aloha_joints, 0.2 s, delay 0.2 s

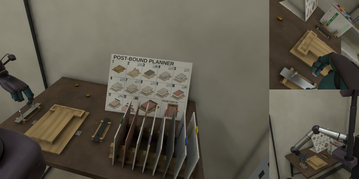R joints -35 75 13 58 142 -81 -25, 511 286 85, 0 0 -100, -8 -100 0, 39, tips 15 20 124, 23 74 125, 6 74 125, -10 40 66, -22 39 59. Torso joints 880. Base. Camera -56 -287 592, 84 9 -53, 15 -99 7
[-0.616, 1.309, 0.234, 1.016, 2.480, -1.409, -0.442, 0.40, 0.015, 0.020, 0.124, 0.023, 0.074, 0.125, 0.006, 0.074, 0.125, -0.010, 0.040, 0.066, -0.022, 0.039, 0.059, 0.880, 0.000, 0.000, 0.000]

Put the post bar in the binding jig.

[-0.617, 1.346, 0.233, 0.998, 2.474, -1.391, -0.435, 0.41, 0.015, 0.020, 0.124, 0.023, 0.074, 0.125, 0.006, 0.074, 0.125, -0.010, 0.041, 0.066, -0.021, 0.038, 0.059, 0.879, 0.000, 0.000, 0.000]
